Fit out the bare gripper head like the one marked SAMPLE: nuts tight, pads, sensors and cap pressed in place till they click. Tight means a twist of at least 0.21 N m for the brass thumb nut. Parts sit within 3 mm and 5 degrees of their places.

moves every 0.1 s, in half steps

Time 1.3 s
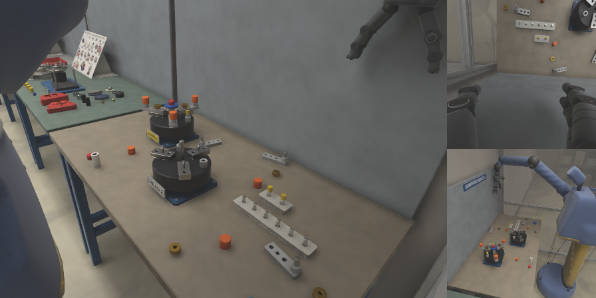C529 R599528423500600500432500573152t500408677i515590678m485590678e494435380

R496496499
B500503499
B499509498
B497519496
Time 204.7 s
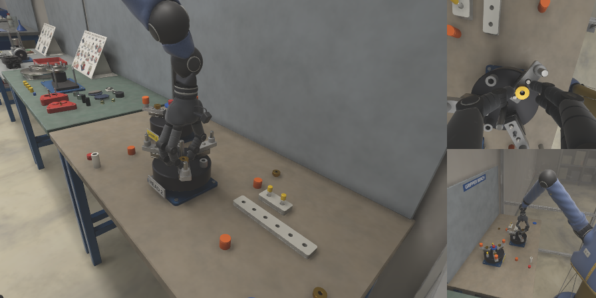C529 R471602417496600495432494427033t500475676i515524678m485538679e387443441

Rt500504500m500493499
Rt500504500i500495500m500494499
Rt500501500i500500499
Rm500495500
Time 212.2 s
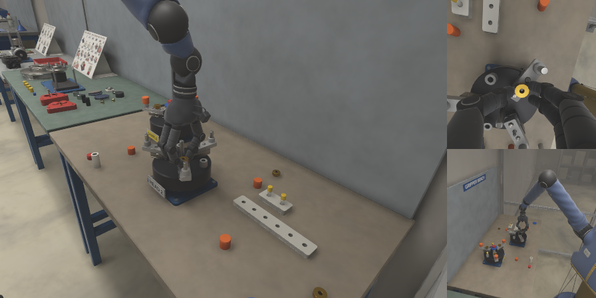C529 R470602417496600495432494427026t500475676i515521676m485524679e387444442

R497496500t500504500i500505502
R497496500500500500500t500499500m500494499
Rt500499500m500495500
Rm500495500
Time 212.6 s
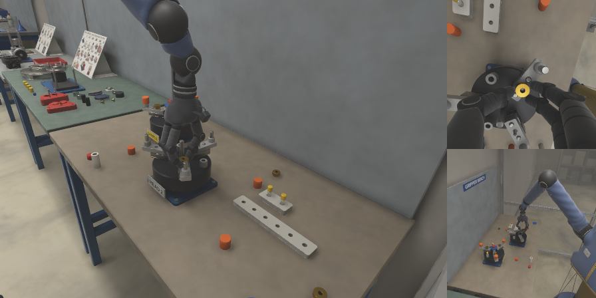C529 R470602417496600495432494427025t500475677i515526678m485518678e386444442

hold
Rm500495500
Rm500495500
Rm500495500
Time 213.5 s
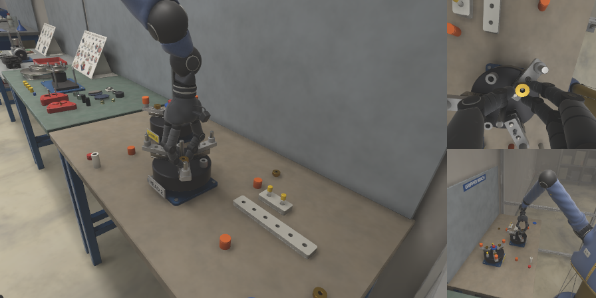C529 R470602417496600495432494427018t500476677i515523677m485510678e386444442

Rt500528487i500481493m500480489
Rm500481490
Rm500485492
Rm500486493
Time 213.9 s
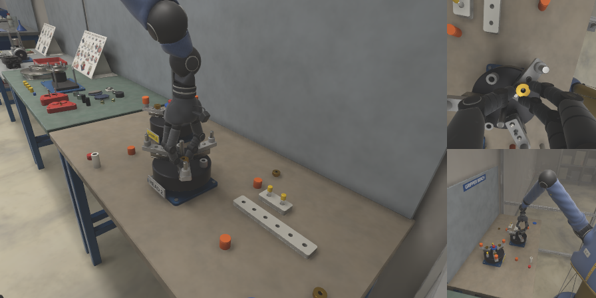C529 R470602418497600496432495427014t500477676i515522677m485504675e386443442

hold
hold
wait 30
R498496496499502502500
R498496496499530502500e522494480
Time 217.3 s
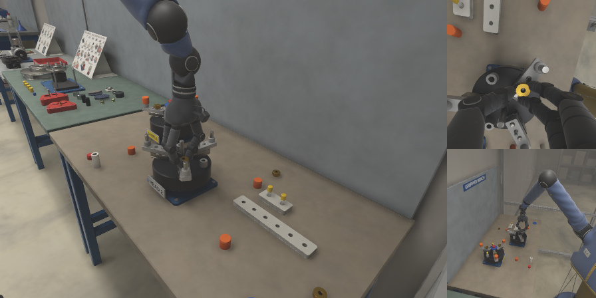C529 R470602418497600496431495427014t500477676i515522677m485503675e386443442

R500494494500562503500
R501494496500578503500
R501496493499582502500t500524489i500481493m500492497e530486458
R498494493500584500500t500524489i500479492m500501501
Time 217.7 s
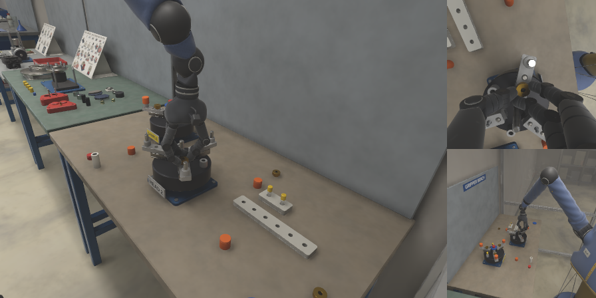C529 R471602418495600498405494471004t500481675i515522677m485494670e390439434

R496496492500578500500i500478491m500502502
R495496490499550502500
Rt500522490i500479492m500495498
R492498494500506500500
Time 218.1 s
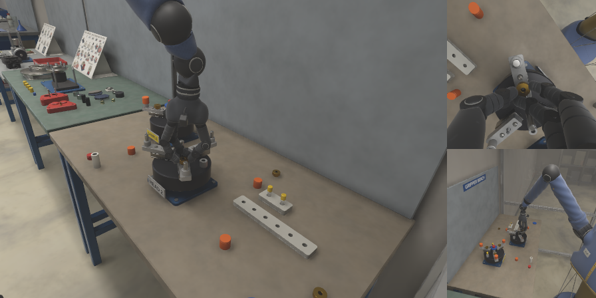C529 R471601417494600500400494507005t500481675i515522677m485495671e392437428

hold
hold
R492496494t500517493i500484494m500499499
R492496494499498502500t500506498i500494498m500500499
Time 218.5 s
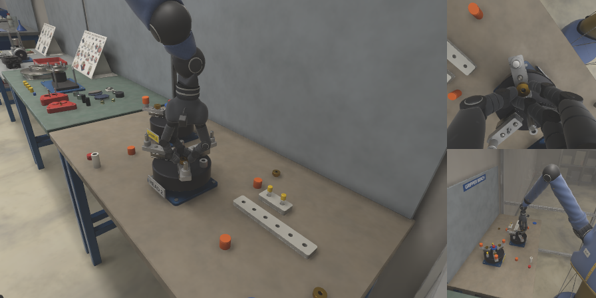C529 R471601417495600501400495507003t500481675i515522677m485492670e392436428

R492496494499474502500t500499500i500501500m500501500e508510509
R491496492500448500500t500498500i500502500m500503501e503516524
R492496494500426500500t500497500i500504500m500505502e496524539
R493498496499416502500t500497499i500505500m500508502e494530547
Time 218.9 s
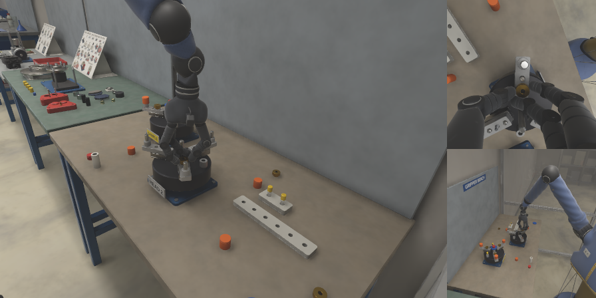C529 R471601417495600499404495474007t500477675i515524677m485490668e391438432

R493500499497410500500t500495500m500521506e490532549
R493500499500416500500t500497501i500501501m500534510
R493500496500446500500i500498501m500539512
Rm500543511
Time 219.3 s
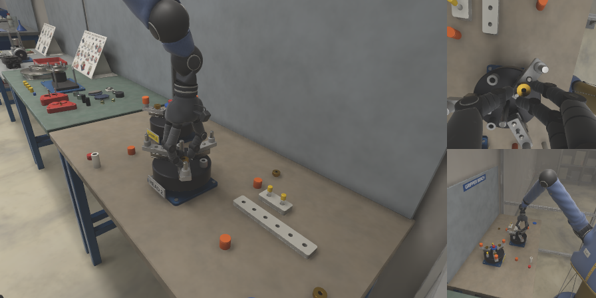C529 R470601418496600496430494429018t500474676i515527678m485500669e387443441

R498502490500496500500m500547510
Rm500523504
Rm500496500
Rm500484499
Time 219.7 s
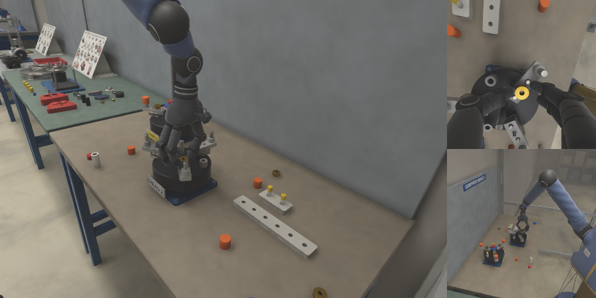C529 R471602416496600496432494426037t500474676i515525678m485541680e387443441

Rm500484499
R496496499m500491499
R496496499
hold
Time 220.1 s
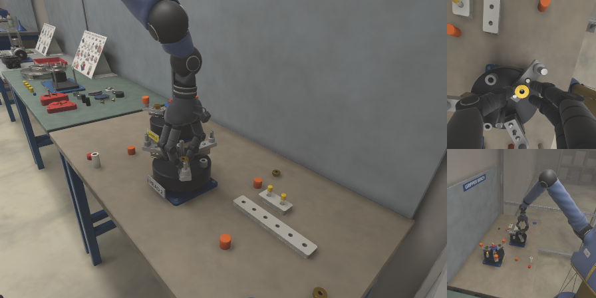C529 R470601417496600495433494426029t500473676i515525678m485525678e387443441

hold
Rt500504501i500495500m500495500
Rt500504500
Rt500504500i500494500m500495500
Rt500501500i500494500m500495500
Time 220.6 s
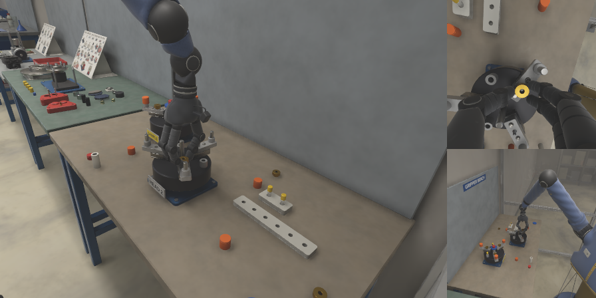C529 R470601417496600495433494426022t500476677i515521679m485520678e387443441

Ri500499500m500495500
Rm500495500
Rm500494500
Rm500494499
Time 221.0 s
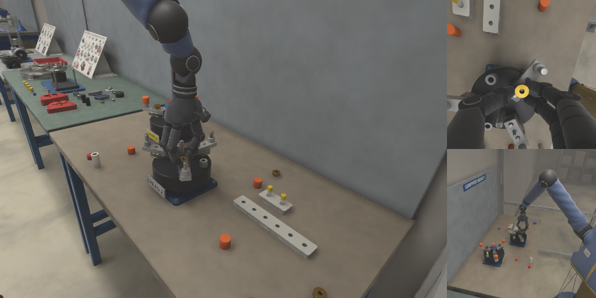C529 R470601417496600495432494426020t500476677i515521679m485515678e387443441

Rm500494500
Rt500507498i500494498m500496498
Rt500517493i500486495m500490495
Rt500527488i500479492m500482491
R498496499500518500500t500529486i500478490m500480490
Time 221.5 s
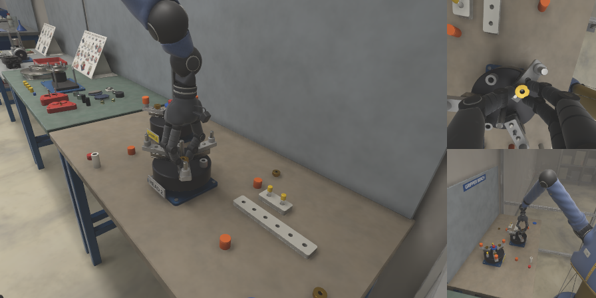C529 R470601417496600495432494427017t500477677i515519678m485512678e387443441

R497496497500550500500i500478491
R498494496500572500500t500527487e528484464
R500494494499580502500t500526488
R497494495499584502500e529482454
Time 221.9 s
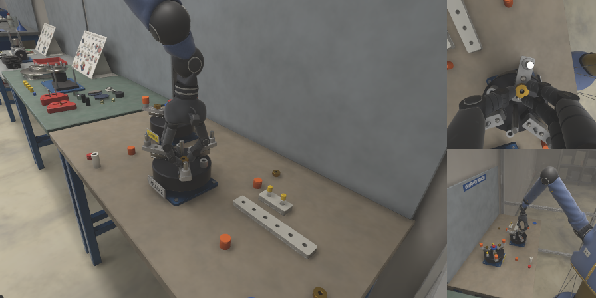C529 R470602417494600498405494471014t500479676i515518678m485511677e390440435

R497494495500584500500
R496496492500566500500
R495496490500534500500i500478491m500487494
hold
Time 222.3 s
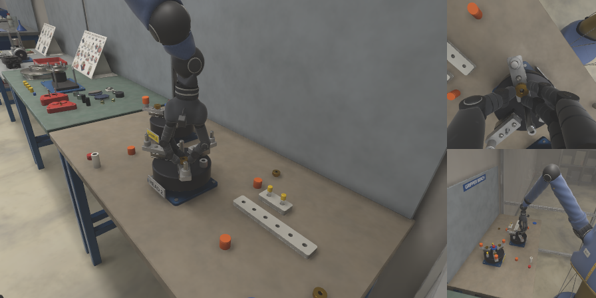C529 R471601417495600501400494507013t500478676i515518678m485510676e392436428

hold
R495494493t500521491i500483493m500488495
R495494493499498502500t500508497i500493498m500495498
R495494493500476500500t500499500i500501500m500501500
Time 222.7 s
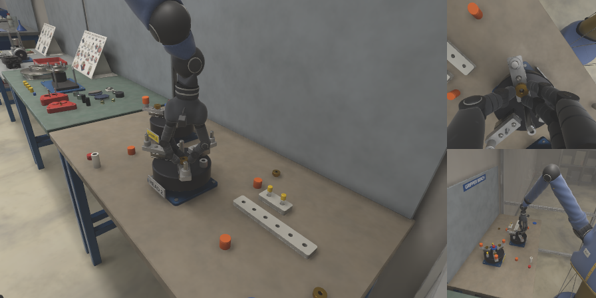C529 R471601417494600500400494504015t500478676i515519678m485510676e392436428

R494494495500448500500t500498500i500502500m500502500e501516527
R495496496498426499500t500497500i500503500m500503500e496524539
R497498497498414499500t500497500i500504500m500504500
R497500500500410500500t500497500i500505500m500511500
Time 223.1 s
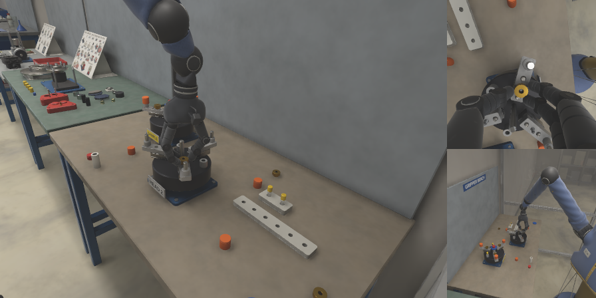C529 R470601416495600497412494452023t500474676i515522678m485515677e389440435

R496500502500416500500t500497500m500513501e491530545
R496500502500446500500t500499500m500513501
R497498497500480500500t500502500m500505501
Rt500502500m500500501
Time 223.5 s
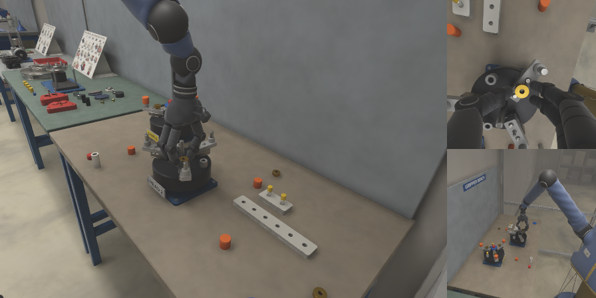C529 R470601417496600495433494426031t500473676i515525678m485527678e387443441

hold
R497496500
hold
hold
hold
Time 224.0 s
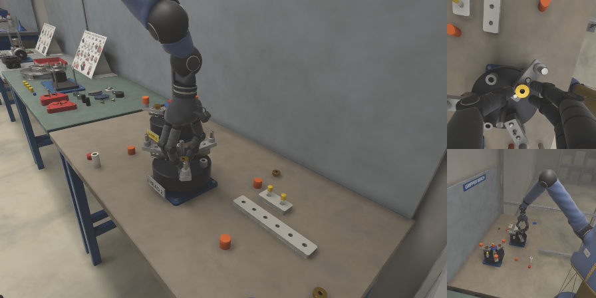C529 R470601417496600496432494427029t500473676i515525678m485525678e387443441

hold
Rt500505500i500494500m500494500
hold
Rm500494500
Rt500499500i500498500m500494500
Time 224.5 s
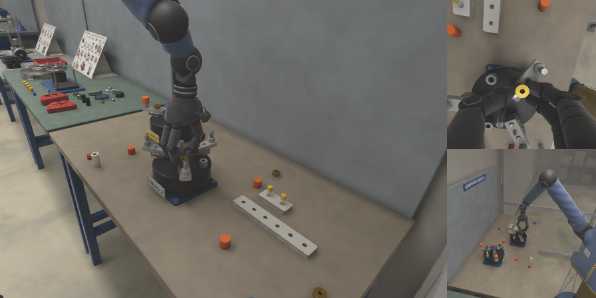C529 R470601417496600496432494427022t500476677i515521679m485520678e387443441

Rm500494500
Rm500494500
R498498499m500494500
Rt500501500i500498499m500498499
Rt500510497i500491497m500492497
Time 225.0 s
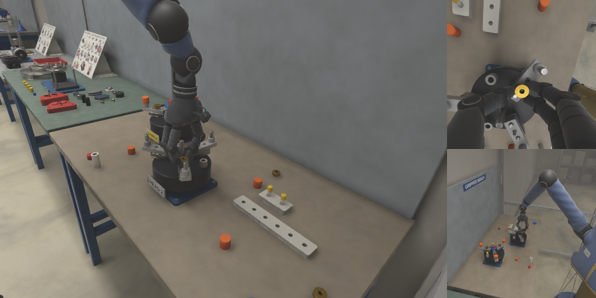C529 R470601417496600496432494427019t500476677i515521678m485514679e387443441

Rt500520492i500484494m500486493
Rt500524489i500480492m500482491
Rt500526488i500479491m500480490
R497496497500516500500t500527487i500478491
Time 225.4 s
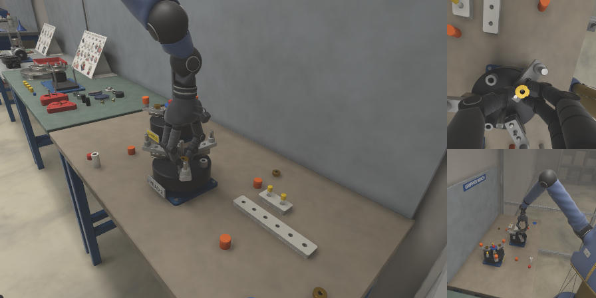C529 R470602417496600496432494427016t500477676i515519678m485512677e387443441

R500494497499548502500t500527488e521490476
R500494497499572502500m500481491
R500494494500582500500t500525489e529482456
R498494496500582500500i500481492m500478490
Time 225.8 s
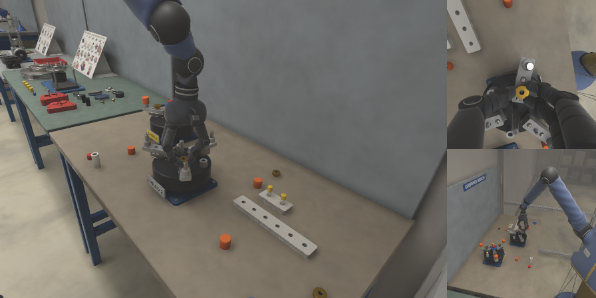C529 R471602417495600498404494471014t500478676i515517677m485513678e390440434

R498494496500582500500e527482455
R497496495500566500500
R496496499500534500500i500484493m500476489
hold
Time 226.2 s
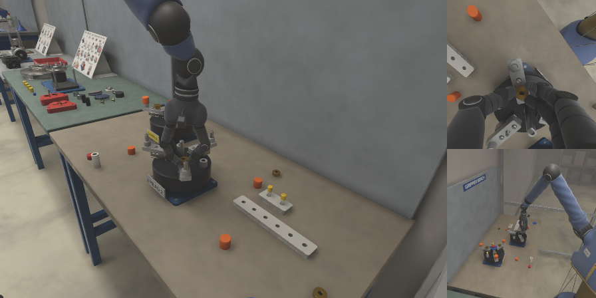C529 R471601416494600500400494508015t500478676i515515677m485516679e393436427

R496496502
Ri500486494m500474488
Rt500513495i500493497m500486495
R497494500t500501500i500499500m500499500
R496494502500486500500t500499500i500502500m500501500
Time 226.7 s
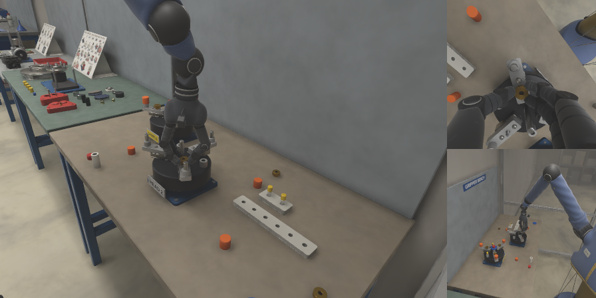C529 R471601416494600500400494507018t500476676i515516677m485517679e393436427

R496494502500460500500t500498500i500503500m500503500
R497496503500434500500t500497499i500503499m500504499e499522533
R497498503500418500500t500497499i500503499
R496498502500412500500m500503500e493528546
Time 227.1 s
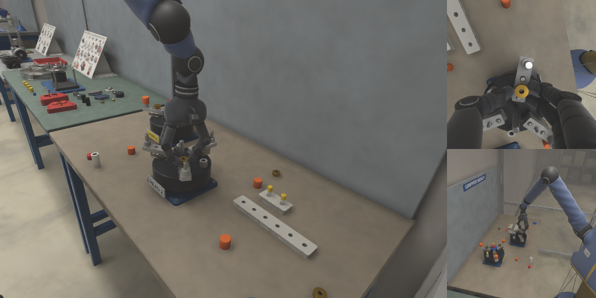C529 R470601417495600497409494459025t500473676i515520677m485520678e390439434

R496498502500410500500t500501500i500501500
R497498500500430500500t500503500
R496500499500466500500
R497498497
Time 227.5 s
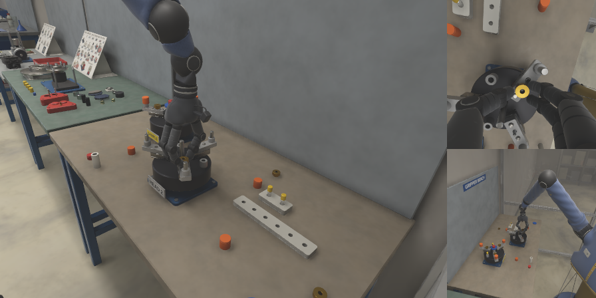C529 R470601417496600495433493426024t500475676i515522677m485521679e387444442

hold
Ri500499500
hold
R497496500501502498500
R496496499503514497500e509494486
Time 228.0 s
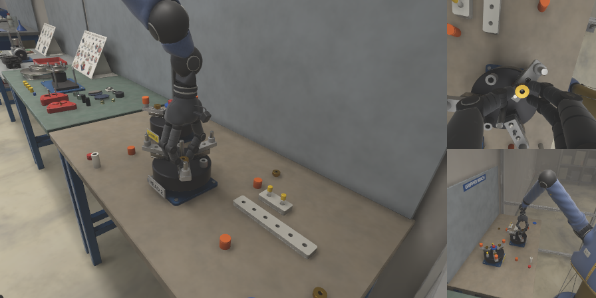C529 R470601417496600495432494427024t500475676i515521677m485521679e387443442

R494498498505526494500
R495500496506532492500i500499499
R497500497505530494500i500498499
R498500499503520497500i500499500
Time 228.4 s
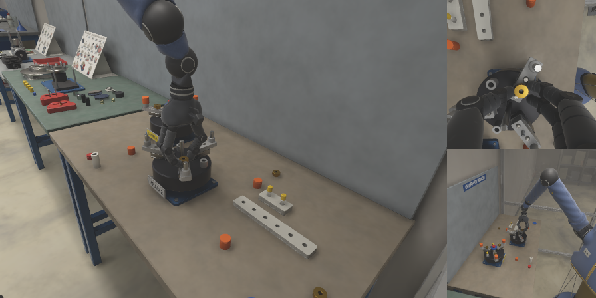C529 R470602417500600500418500442024t500475676i515521677m485521679e387441438

hold
R496498499t500501500
hold
Rt500498501i500503502m500495500
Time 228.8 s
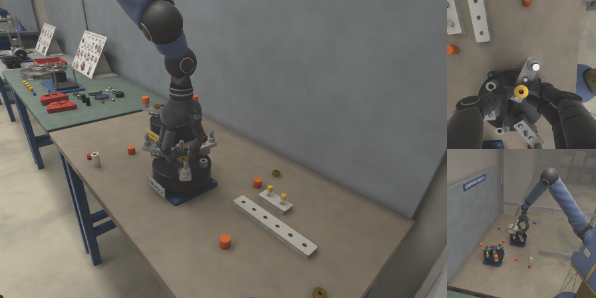C529 R470602417500600500417500445023t500475676i515520677m485521679e387441438

Ri500503501m500494499
Rm500494499
Rm500494500
Ri500503501m500495500
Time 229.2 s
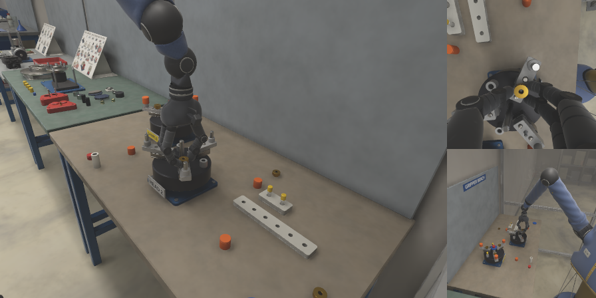C529 R470602417500600500417500445022t500473677i515520677m485515678e387441438

Rm500495500
Rm500494500
Rt500510497i500495499m500493497
Rt500520492i500488496m500486493
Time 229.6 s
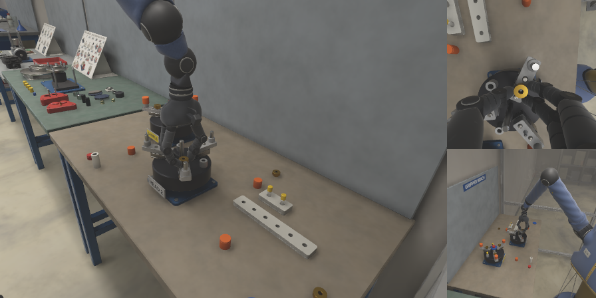C529 R470602417500600500417500445018t500475676i515519677m485511679e387441438

Rt500528488i500481493m500480489
R498498499500504500500m500479489
R498498499501526498500m500478489
R500498497501548498500e514492480
